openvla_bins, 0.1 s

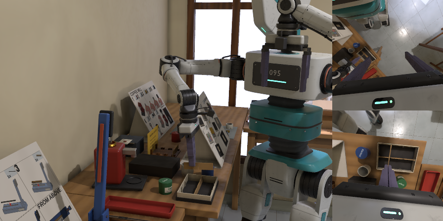R 102 203 1545, 9 97 22, -31 24 -92, 1. L 388 -83 1323, -1 97 23, 71 17 -68, 128. Base. Camera 1457, 1 -97 -23

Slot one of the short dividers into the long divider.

129 135 128 127 126 128 0 128 128 128 128 128 128 255 128 128 128
